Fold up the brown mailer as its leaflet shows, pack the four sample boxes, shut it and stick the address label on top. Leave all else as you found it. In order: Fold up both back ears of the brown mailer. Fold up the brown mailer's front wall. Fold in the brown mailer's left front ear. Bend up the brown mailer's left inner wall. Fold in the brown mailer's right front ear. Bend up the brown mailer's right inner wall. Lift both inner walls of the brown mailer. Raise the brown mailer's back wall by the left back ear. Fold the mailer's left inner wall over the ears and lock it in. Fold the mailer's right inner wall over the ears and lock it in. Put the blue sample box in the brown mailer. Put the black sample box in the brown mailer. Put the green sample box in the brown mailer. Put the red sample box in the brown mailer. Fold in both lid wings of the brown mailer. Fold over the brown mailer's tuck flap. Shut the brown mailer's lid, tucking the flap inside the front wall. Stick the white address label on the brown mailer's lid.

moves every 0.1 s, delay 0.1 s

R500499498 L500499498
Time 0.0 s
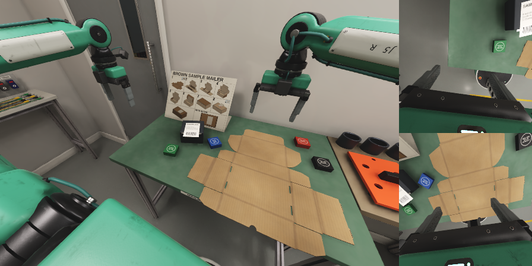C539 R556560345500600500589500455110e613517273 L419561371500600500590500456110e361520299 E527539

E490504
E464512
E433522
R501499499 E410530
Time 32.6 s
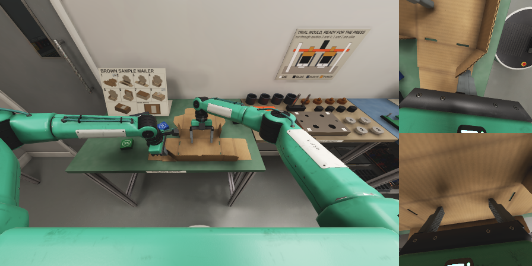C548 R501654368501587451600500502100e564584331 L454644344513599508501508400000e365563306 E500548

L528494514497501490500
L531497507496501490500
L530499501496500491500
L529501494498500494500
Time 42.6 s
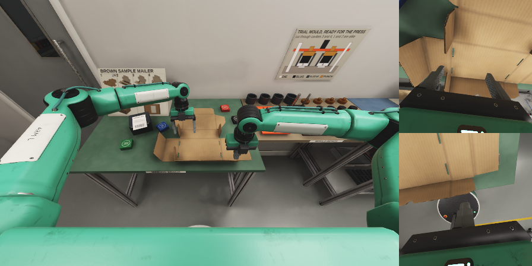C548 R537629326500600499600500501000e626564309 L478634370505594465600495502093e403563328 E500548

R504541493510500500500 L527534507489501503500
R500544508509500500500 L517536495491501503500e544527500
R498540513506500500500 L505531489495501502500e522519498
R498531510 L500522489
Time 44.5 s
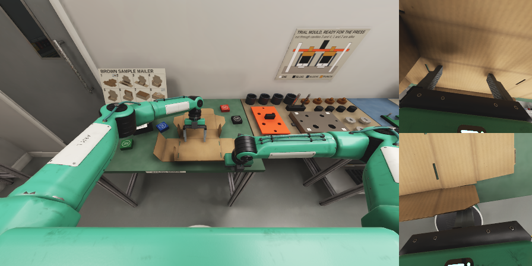C548 R538653327500599514600500502000e626578306 L488653371500587451600500501100e428577332 E500548

R508481532498499506500
R498483528496499508500
R488485526496499509500
R481487523496499510500
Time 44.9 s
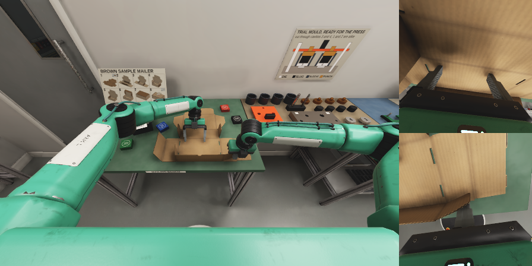C548 R540645340491599510600509502000e630572304 L488653371500587451600501501100e428577332 E500548

R475489518496499510500
R472491513496500509500
R469495506496500509500e486504512
R469498501496500509500
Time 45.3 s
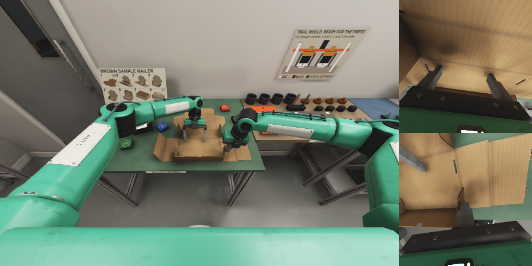C548 R530642347478597503597522502000e626573307 L488653371500587451600500501100e428577332 E500548

R472502495497500507500
R474505490
R478507486
R482507484500500501500
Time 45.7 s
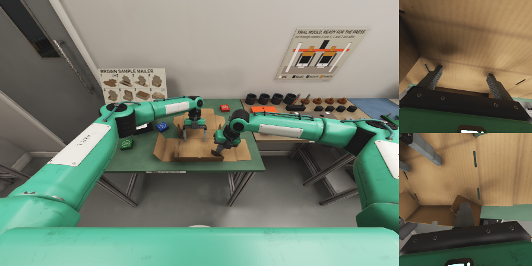C548 R518643345470595500595530501000e621576311 L488653371500587451600500501100e428577332 E500548

R488508485
R492507487
R495504492
R499500498
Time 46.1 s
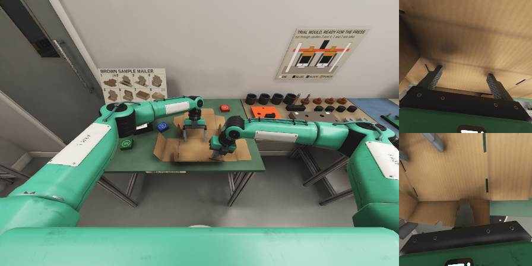C548 R514646339469595500595531501000e618579313 L488653371500587451600500501100e428577332 E500548

R506494509
R514490518
R521489520501500499500e510488495
R527491517501500497500
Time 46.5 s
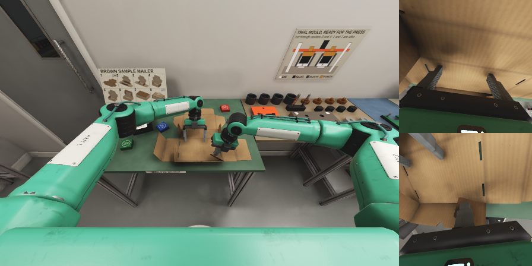C548 R518644344469595500595531501000e620578312 L489653370500587451600500501100e428577332 E500548

R529494510502500495500
R528496502503500493500
R525491493503500492500
R524484487503500493510
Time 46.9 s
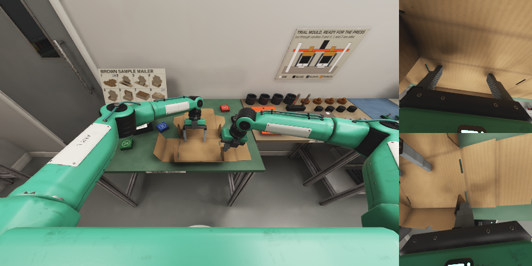C548 R530641347477597503597523502000e625574308 L488653370500587451600500501100e428578332 E500548

R526478491501500494507
R531478501499500495521
R533490513498500495500e510489491
R534507521498500495540e505495495
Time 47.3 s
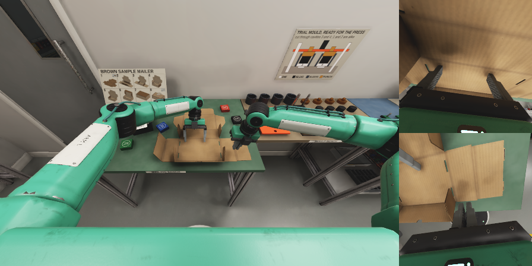C548 R542633345485599504599515502017e632568303 L488653371500587451600500501100e428578332 E500548

R531519525498500495528
R528525525498501495525
R522530520498500496500
R516532515499500496500
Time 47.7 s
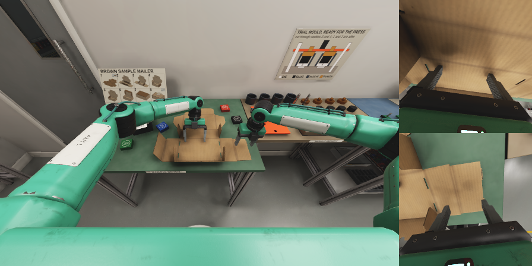C548 R555642355492600501600508501070e633568301 L488653371500587451600500501100e428577332 E500548

R508529508
R503524504
R500518501
R499512500
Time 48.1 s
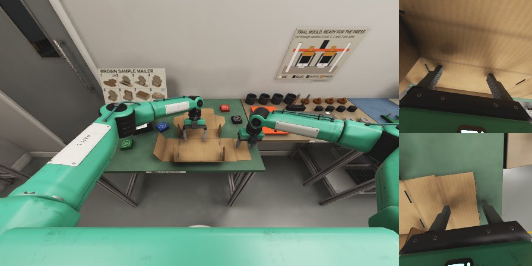C548 R559653359494600500600506502070e631573302 L488653370500587451600500501100e428577332 E500548

R498506499
R499504499
hold
hold
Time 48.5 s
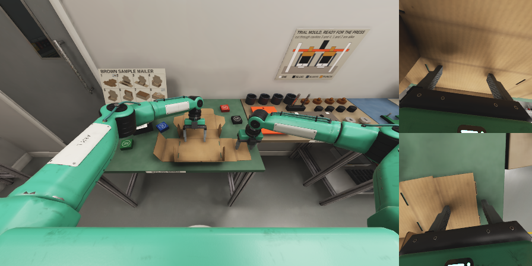C548 R559655359495600501600505501070e631574303 L488653371500587451600500501100e428577332 E500548

R494503499e496500504
R490502499e494500506
R487501499
R486501498
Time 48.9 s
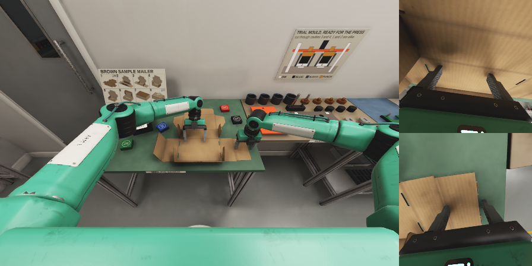C548 R557655359496600500600504501071e629574304 L488653371500587451600501501100e428578332 E500548

hold
R493499499
R494497498
R494494499
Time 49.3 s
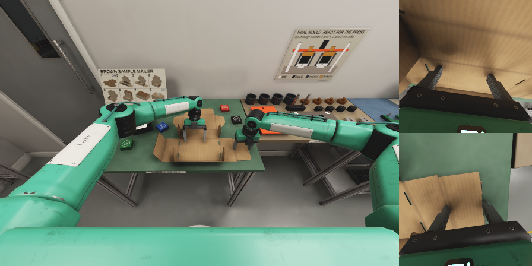C548 R556655359496600500600504501072e628574305 L488653371500587451600501501100e428578332 E500548

R493489499
R492485499
R490483499500500503500 L499511495499499500500
R488481499500499505500
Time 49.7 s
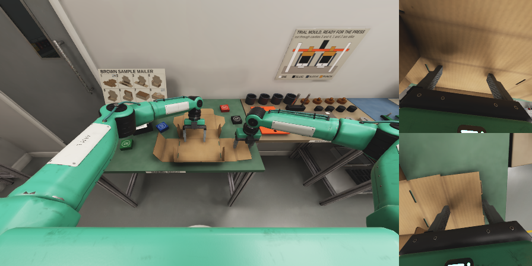C548 R555651358496600500600504501072e629573305 L488653370500587451600501500100e427578332 E500548

R486480499500499510500
R483480499500499514500
R481481499500500517500
R478483499500499519500e508501491
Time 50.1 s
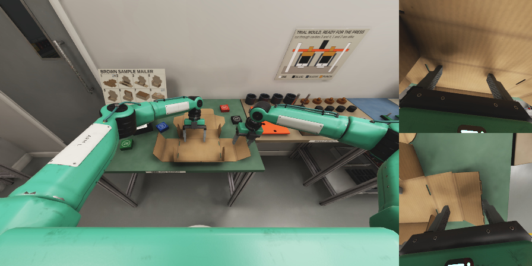C548 R552643359483599500599517501073e631571303 L488653371500587451600501500100e428578332 E500548

R476486499499499520500e507506491
R474490499499499520500e505511492
R474495499500500520500e504514492
R474500499500500519500
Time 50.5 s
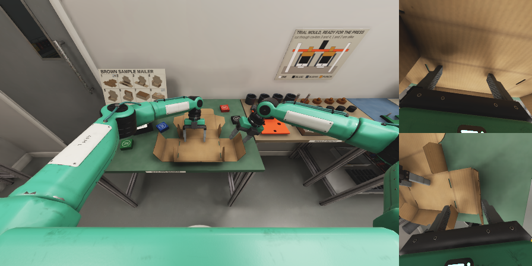C548 R544635359460592500592540501070e634572299 L488653371500587451600501500100e428578333 E500548

R476506499499499516500
R478512499499499511500
R481519499499500506500
R482517499500500504495
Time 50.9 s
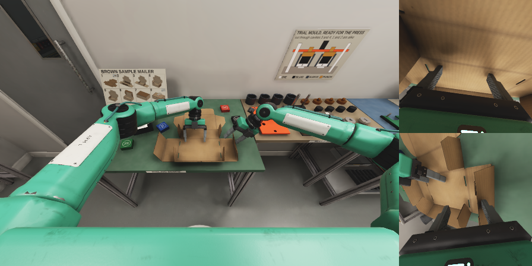C548 R536637359445583499583555501070e635576298 L488653371500587451600501500100e429578332 E500548

R487512499
R491511499500500501495
R492510499
R492509499
